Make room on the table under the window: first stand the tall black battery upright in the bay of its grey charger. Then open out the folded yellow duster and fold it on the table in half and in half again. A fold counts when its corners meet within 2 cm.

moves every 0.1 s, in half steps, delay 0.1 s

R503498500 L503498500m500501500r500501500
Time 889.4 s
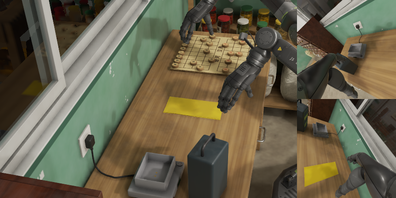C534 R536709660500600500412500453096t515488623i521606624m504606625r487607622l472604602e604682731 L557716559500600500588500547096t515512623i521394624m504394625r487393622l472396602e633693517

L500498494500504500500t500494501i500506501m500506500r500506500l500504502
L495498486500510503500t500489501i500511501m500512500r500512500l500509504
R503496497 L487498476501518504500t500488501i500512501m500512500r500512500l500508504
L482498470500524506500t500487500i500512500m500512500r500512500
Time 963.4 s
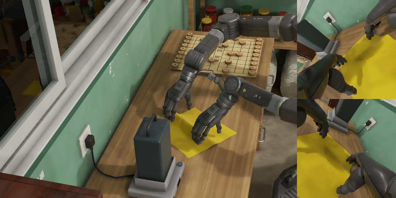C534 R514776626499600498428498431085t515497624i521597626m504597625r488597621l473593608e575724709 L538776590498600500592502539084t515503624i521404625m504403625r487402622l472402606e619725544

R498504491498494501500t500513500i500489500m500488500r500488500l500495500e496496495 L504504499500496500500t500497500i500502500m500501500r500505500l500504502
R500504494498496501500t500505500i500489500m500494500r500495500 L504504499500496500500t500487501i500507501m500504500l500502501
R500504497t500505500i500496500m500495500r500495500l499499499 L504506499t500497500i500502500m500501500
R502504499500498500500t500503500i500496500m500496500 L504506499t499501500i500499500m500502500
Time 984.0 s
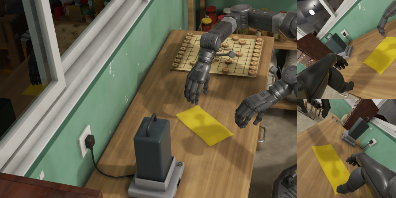C534 R535763633495599490457488410083t515498624i521596625m504596625r487596621l472597606e588724725 L572751573475597494594526521053t515488624i521419625m504420625r488419622l472418609e641736513

R499500472510466496500 L516476436502514487500
R503504473506464498500 L514478446502512490500
R504508478504464499500e475514466 L511482458502510493500
R504508480503464500500 L507490478
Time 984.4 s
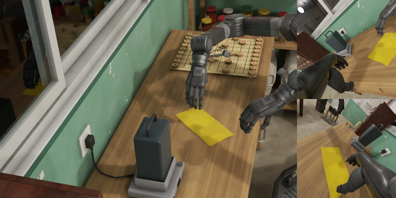C534 R535763627499600494482494402083t515498624i521596625m504596625r487596621l472597606e582729717 L575747562482598498598518512053t515488624i521419625m504420625r488419622l472418609e649733504

R504510480501464502500
R506512479500462500500 L503500500
R506510479503462500500
R506510479503464500500
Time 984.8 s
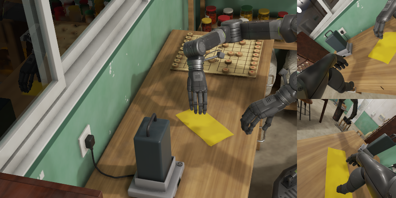C534 R536766623500600495509495401083t515498624i521596625m504596625r487596621l472597606e577732709 L575747561482598498598518512053t515488624i521419625m504420625r488419622l472418609e650733504

R506510479503464500500 L503498497
R506510479503464500500
R506508479501464502500
R505508482501466502500
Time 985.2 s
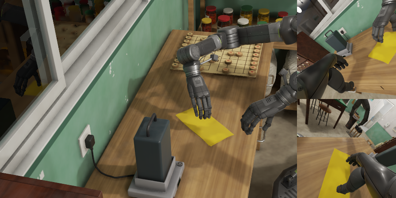C534 R536769619501600496535496406083t515498624i521596625m504596625r487596621l472597606e573735700 L575747561482598498598518512053t515488624i521419625m504420625r488419622l472418609e650733504

R504508483503470500500
R504504486503476500500
R505502490500484500500
R505502496500492500500
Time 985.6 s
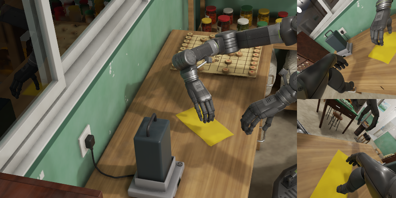C534 R537770616502600497551497414083t515498624i521596625m504596625r487596621l472597606e571735694 L575747561482598498598518512053t515488624i521419625m504420625r488419622l472418609e650733504

hold
R502498499
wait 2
R503516497
R503532495501500502500
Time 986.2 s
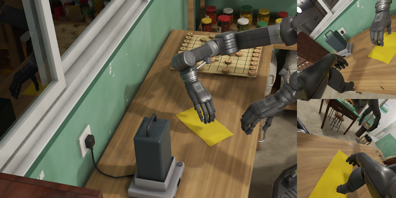C534 R537771616502600498552497414083t515498624i521596625m504596625r487596621l472597606e571736693 L575747561482598498598518512053t515488624i521419625m504420625r488419622l472418609e650733504

R505536496
R503528497
R502522499
R502518499e499502498
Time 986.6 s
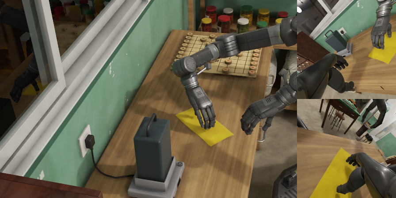C534 R537778615501600498552498414083t515498624i521596625m504596625r487596621l472597606e571739692 L575747561482598498598518512053t515488624i521419625m504420625r488419622l472418609e650733504

R503516500
R503514500
R503508500
hold
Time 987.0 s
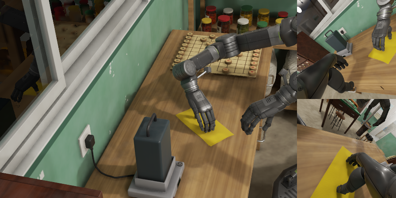C534 R537781615501600498552498414083t515497624i521596625m504595625r487596621l472597606e571739693 L575746561482598498598518512053t515488624i521419625m504420625r488419622l472418609e650733504

hold
Rm500501500
hold
Rt500506500i500495500m500495500r500494500l501496502
hold
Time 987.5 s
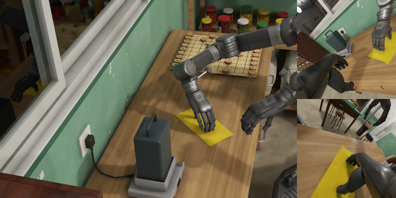C534 R537781615501600498551498414083t515497624i521596625m504596625r487596621l472597606e571739693 L575747561482598498598518512053t515488624i521419625m504420625r488419622l472418609e650733504

Rm500494500r500494500
Rt500508501i500495500m500494501r500494500l500497501
Rr500494500l500494501
Ri500495500m500495501r500494500l500492501
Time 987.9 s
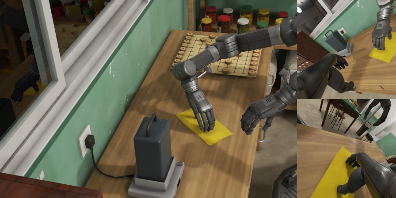C534 R537781615501600498552498414076t515499624i521589625m504591625r487588621l473591608e571739693 L575747561482598498598518512053t515488624i521419625m504420625r488419622l472418609e650733504

Ri500495500m500495500r500495500l500493501
R501508502t500506500i500495500m500495500r500495500l500494500
Ri500495500m500495500r500495500l500495500
Rt500506500i500495500m500495500r500495500l500496500
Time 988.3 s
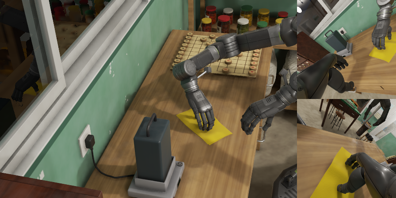C534 R537781615501600498552498414069t515501624i521582625m504588625r487580621l473581609e571739693 L575747561482598498598518512053t515488624i521419625m504420625r488419622l472418609e650733504

Rt500507500i500495500m500495500r500495500l500495500
Rt500508500i500495500m500495500r500495500l500495500
Ri500495500m500495500r500495500l500496500
Rt500508501i500495500m500495500r500495500l500495500
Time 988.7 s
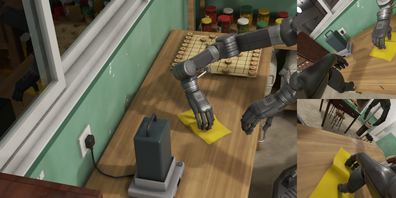C534 R537781615501600498552498414061t515504624i521578626m504584625r487574621l473575609e571739692 L575747561482598498598518512053t515488624i521419625m504420625r488419622l472418609e650733504

Rt500508501i500495500m500495500r500496500l500495500
Ri500495500m500495500r500496500l500495500
Ri501495500m500495500r500496500l500495500
Ri501494500m500495500r500496500l500495500
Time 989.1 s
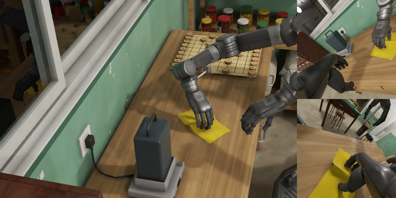C534 R537781615500600498551498414055t515506624i521573626m504579625r487569621l472569609e571739692 L575747561482598498598518512053t515488624i521419625m504420625r488419622l472418609e650733504

Ri500494500m500495500r500496500l500495500
Ri500494500m500495500r500496500l500495500
Rt500506500i500494500m500495500r500496500l500495500
Ri500493500m500495500r500496500l500495500
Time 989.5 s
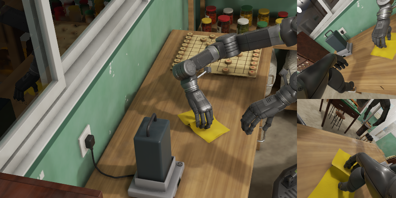C534 R537780615501600498551498414048t515508625i521568626m504573625r487564621l472563609e571739692 L575747561482598498598518512053t515488624i521419625m504420625r488419622l472418609e650733504

Rt500508500i500493500m500495500r500496500l500495500
Rt500508500i500493499m500495500r500496500l500495500
Rt500509500i500492499m500495500r500496500l500495500
Rt500509500i500493499m500495500r500496500l500494500
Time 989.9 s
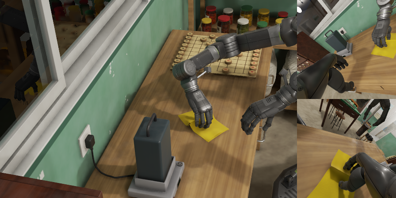C534 R537781615501600498551498414037t515512625i521560625m504567625r487559621l472557609e571739692 L575747561482598498598518512053t515488624i521419625m504420625r488419622l472418609e650733504

Rt500509500i500495500m500495500r500495500l501494500
Rt500505500i500495500m500495500r500495500l501494500
Ri500496500m500495500r500495500
Ri500495500m500495500r500495500
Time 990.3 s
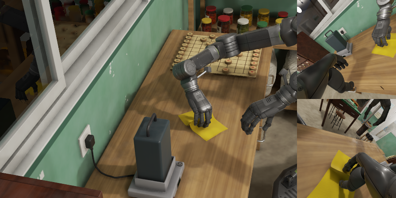C534 R537781616500600499551499414029t514513625i521553625m504561625r487553621l473550610e571739693 L575747561482598498598518512053t515488624i521419625m504420625r488419622l472418609e650733504

Ri500495500m500495500r500495500
Ri500495499m500495500r500495500
Ri500496499m500495500
Rm500495500
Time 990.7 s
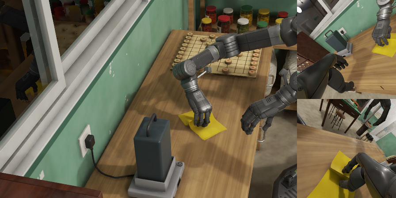C534 R537781616500600499551499414023t514513625i521546624m504556625r487547622l473549609e571739692 L575747561482598498598518512053t515488624i521419625m504420625r488419622l472418609e650733504

Rm500495500
Rm500495500
Rm500495500
Rm500497500
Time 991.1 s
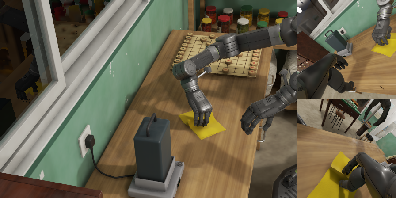C534 R537780615500600498552498414022t515512625i521547624m504551626r487547622l473549609e571739692 L575747561482598498598518512053t515488624i521419625m504420625r488419622l472418609e650733504

Rt502527496i499493497m500497498
Rt503542490i498486493m500493496
Rt505551482i497481490m501490494
Rt505541482m501490495
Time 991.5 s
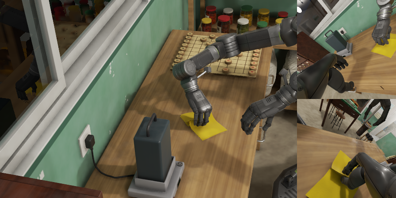C534 R537781616500600498552498414003t515528624i521545624m505547624r487547622l473549609e571739693 L575747561482598498598518512053t515488624i521419625m504420625r488419622l472418609e650733504

Rt505538483m500490496
Rt505538483
Rt505539482
R503508503m498490495
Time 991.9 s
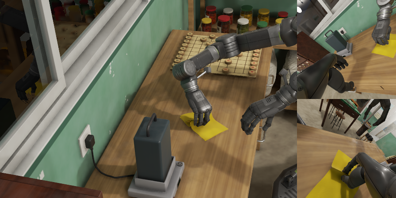C534 R537781615501600498552498414002t515529624i521544623m507546624r487547622l473549609e571739692 L575747561482598498598518512053t515488624i521419625m504420625r488419622l472418609e650733504

hold
hold
R503508503t505540482
hold
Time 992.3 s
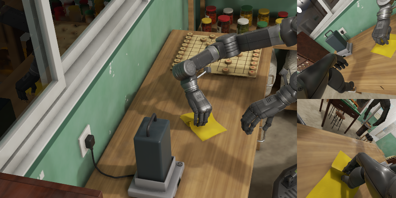C534 R537781616501600498552498414001t515529624i521545624m503547624r487547622l473549609e571739693 L575747561482598498598518512053t515488624i521419625m504420625r488419622l472418609e650733504

R501508504
hold
R501508504
hold
R501508504
hold
R500504506
R500500506
R501496504
R503492503t505540482
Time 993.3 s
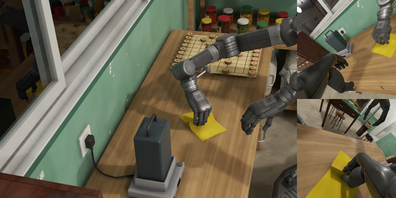C534 R536781616501600498552498414001t515530624i521545624m502547625r487547622l473549609e571739693 L575747561482598498598518512053t515488624i521419625m504420625r488419622l472418609e650733504

R503492503
R501492502
Rt505540481
hold
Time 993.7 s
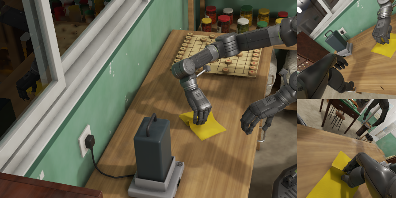C534 R536779617501600498552498414001t515530624i521546624m502547625r487547622l473549609e571738693 L575746561482598498598518512053t515488624i521419625m504420625r488419622l472418609e650733504

R501498502
hold
hold
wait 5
R503480500
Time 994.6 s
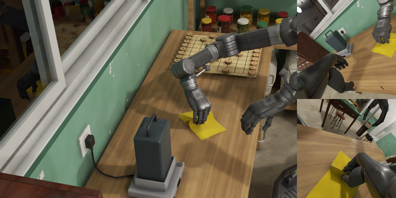C534 R536779617501600498552498414001t515530624i521546624m502547625r487547622l473549609e571738693 L575747561482598498598518512053t515488624i521419625m504420625r488419622l472418609e650733504

R503462497
R505450496497500500500
R506448492
R508446491497498497500
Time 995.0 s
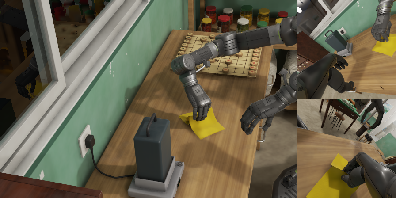C534 R537772617501600497551497414001t515530624i521546624m502547625r487547622l473549609e570736693 L575747561482598498598518512053t515488624i521419625m504420625r488419622l472418609e650733504

R511442485495498497500
R512442484493500495500
R514442480492500494500
R516444476491500492500e494484490
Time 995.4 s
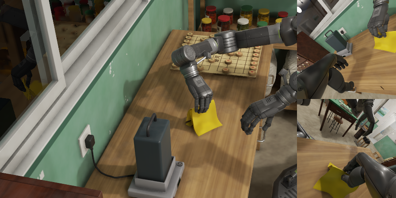C534 R538761614504600493552492415001t515530624i521546624m502547625r487547622l473549609e569733691 L575747561482598498598518512053t515488624i521419625m504420625r488419622l472418609e650733504

R519452473489500494500
R520462469489500494500
R523472466488500492500
R523478466488500492500
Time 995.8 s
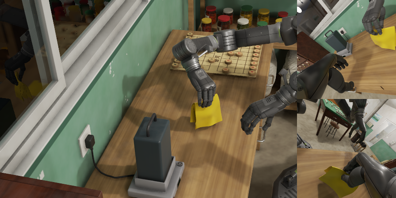C534 R542752607509599486551483416001t515530624i521546624m502548625r487547622l473549609e568732689 L575747561482598498598518512053t515488624i521419625m504420625r488419622l472418609e650733504

R519482473489500494500
R512490484
hold
R503498497
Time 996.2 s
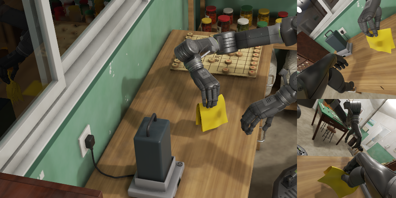C534 R545749602513597480551476417001t515531624i521546624m502548626r487547622l473549609e568733688 L575747561482598498598518512053t515488624i521419625m504420625r488419622l472418609e650733504

hold
hold
hold
hold
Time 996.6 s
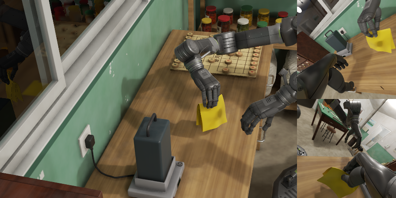C534 R545749602513597480551476417001t515531624i521546624m502548626r487547622l473549609e568733688 L575747561482598498598518512053t515488624i521419625m504420625r488419622l472418609e650733504

hold
hold
hold
hold
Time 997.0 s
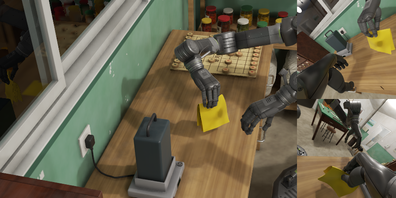C534 R545749602513597480551476417001t515531624i521546624m502548626r487547622l473549609e568733688 L575747561482598498598518512053t515488624i521419625m504420625r488419622l472418609e650733504

hold
hold
hold
hold
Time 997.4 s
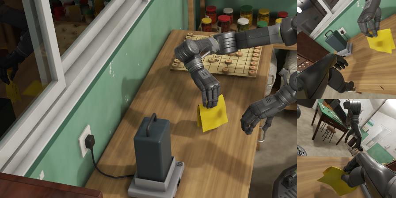C534 R545749602513597480551476417001t515531624i521546624m502548626r487547622l473549609e568733688 L575747561482598498598518512053t515488624i521419625m504420625r488419622l472418609e650733504

hold
hold
hold
hold
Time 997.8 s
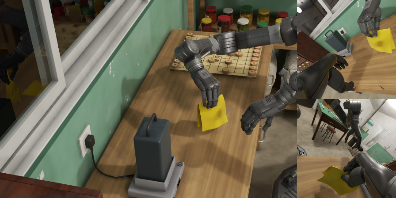C534 R545749602513597480551476417001t515531624i521546624m502548626r487547622l473549609e568733688 L575747561482598498598518512053t515488624i521419625m504420625r488419622l472418609e650733504

hold
hold
hold
hold
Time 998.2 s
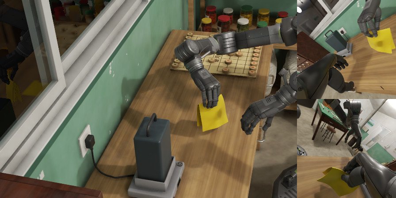C534 R545749602513597480551476417001t515531624i521546624m502548626r487547622l473549609e568733688 L575747561482598498598518512053t515488624i521419625m504420625r488419622l472418609e650733504

hold
hold
hold
hold
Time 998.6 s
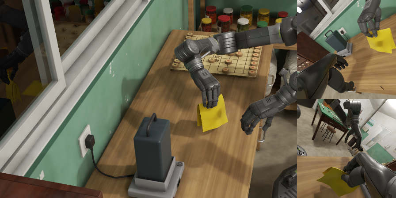C534 R545749602513597480551476417001t515531624i521546624m502548626r487547622l473549609e568733688 L575747561482598498598518512053t515488624i521419625m504420625r488419622l472418609e650733504

hold
hold
Rm503488493
hold
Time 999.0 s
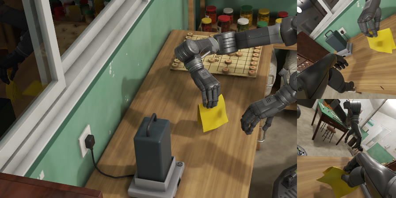C534 R545749602513597480551476417001t515531624i521546624m502548626r487547622l473549609e568733688 L575747561482598498598518512053t515488624i521419625m504420625r488419622l472418609e650733504

hold
hold
hold
hold
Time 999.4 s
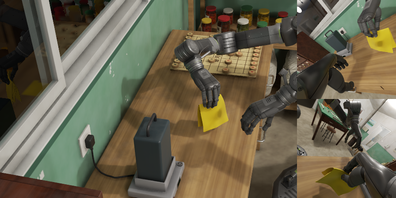C534 R545749602513597480551476417001t515531624i521546624m505549626r487547622l473549609e568733688 L575747561482598498598518512053t515488624i521419625m504420625r488419622l472418609e650733504

hold
hold
hold
hold
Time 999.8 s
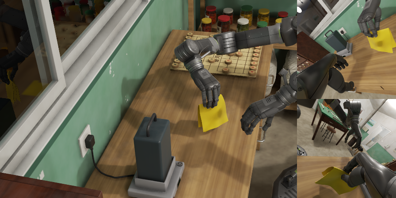C534 R545749602513597480551476417001t515531624i521547624m505549626r487547622l473549609e568733688 L575747561482598498598518512053t515488624i521419625m504420625r488419622l472418609e650733504

hold
hold
hold
hold
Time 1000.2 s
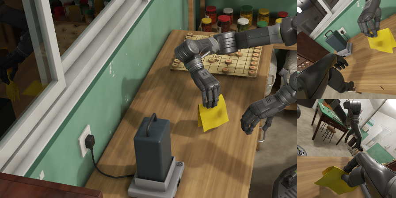C534 R545749602513597480551476417001t516531624i521547624m505549626r487547622l473549609e568733688 L575747561482598498598518512053t515488624i521419625m504420625r488419622l472418609e650733504

hold
hold
hold
hold
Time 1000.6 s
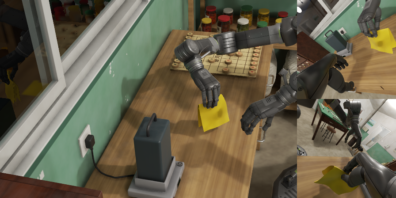C534 R545749602513597480551476417001t516531624i521547624m505549626r487547622l473549609e568733688 L575747561482598498598518512053t515488624i521419625m504420625r488419622l472418609e650733504

hold
hold
R501504502495500497500
R500512506486500493500
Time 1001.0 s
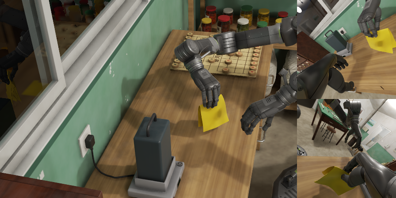C534 R545749602513597479551476417001t516531624i521547625m505549626r487547622l473549609e568733688 L575747561482598498598518512053t515488624i521419625m504420625r488419622l472418609e650733504

R498522510481502490500
R495528512479502489500
R487532522482500489500
R481532533486498491500
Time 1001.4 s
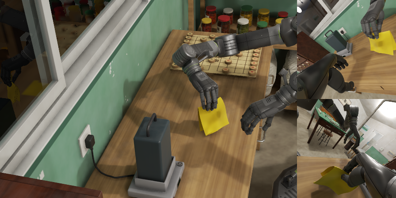C534 R544754604520592467548461421001t516532624i521547625m505549626r487547622l473549609e571739691 L575747561482598498598518512053t515488624i521419625m504420625r488419622l472418609e650733504

R479530540492500494500
R479532540495500497500
R479532540496500498500
R479536537496500498500
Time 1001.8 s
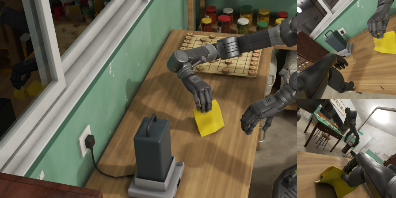C534 R539761612524589461546454424001t516532624i521547625m505549626r487547622l473549609e573742694 L575747561482598498598518512053t515488624i521419625m504420625r488419622l472418609e650733504

R479536537e503502503
R479534537499500498500
R482528534499500498500
R485526529499500498500
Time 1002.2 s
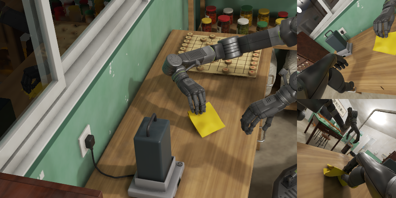C534 R534769620525588459545452425001t516532624i521547625m505549626r487547622l473549609e574743694 L575747561482598498598518512053t515488624i521419625m504420625r488419622l472418609e650733504

R486524526
R486522526500500500500
R485520529
R485520529497500500500
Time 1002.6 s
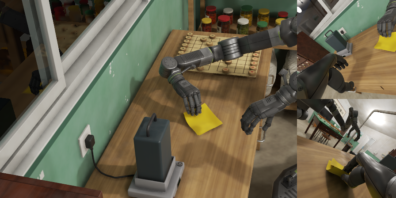C534 R531775626525587458545451425001t516532624i521547625m505549626r487547622l473549609e574744693 L575747561482598498598518512053t515488624i521419625m504420625r488419622l472418609e650733504

R486518526
R487518522
R495510512
R501502504
